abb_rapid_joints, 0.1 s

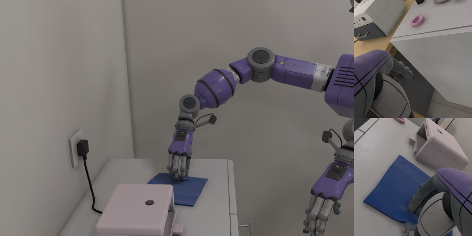R joints -20 119 20 66 -10 41 106, 587 -468 815, 8 5 -100, 85 52 9, 20, tips 16 33 122, 21 65 124, 4 70 124, -12 68 122. L joints 88 8 -47 108 18 -112 53, 548 -15 848, 0 0 -100, -100 0 0, 96, tips 15 12 123, 21 -106 124, 4 -106 125, -13 -107 122. Torso joints 277. Camera 1283 388 1354, -59 -75 -30, -78 63 -4
T_ROB_R: MoveAbsJ [-19.6,118.9,19.6,66.3,-10.0,40.7,105.7], vmax, fine, tool0;
T_ROB_R: g_MoveTo 19.8;
T_ROB_R: Set_thumb [15.8,32.9,121.9];
T_ROB_R: Set_index [20.9,65.4,123.9];
T_ROB_R: Set_middle [4.1,70.0,124.2];
T_ROB_R: Set_ring [-12.4,67.5,121.7];
T_ROB_L: MoveAbsJ [88.4,8.0,-47.3,107.8,18.3,-112.0,52.6], vmax, fine, tool0;
T_ROB_L: g_MoveTo 96.0;
T_ROB_L: Set_thumb [15.1,12.0,123.1];
T_ROB_L: Set_index [21.1,-105.7,124.2];
T_ROB_L: Set_middle [4.0,-106.2,125.3];
T_ROB_L: Set_ring [-12.5,-106.9,121.6];
Set_torso [276.9];

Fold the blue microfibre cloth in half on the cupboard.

T_ROB_R: MoveAbsJ [-19.9,118.8,19.8,66.2,-9.8,40.6,105.5], vmax, fine, tool0;
T_ROB_R: g_MoveTo 13.8;
T_ROB_R: Set_thumb [15.8,35.9,121.9];
T_ROB_R: Set_index [20.9,62.6,123.4];
T_ROB_R: Set_middle [4.1,67.2,123.7];
T_ROB_R: Set_ring [-12.4,65.5,121.7];
T_ROB_L: MoveAbsJ [88.4,7.9,-47.3,107.8,18.3,-112.0,52.6], vmax, fine, tool0;
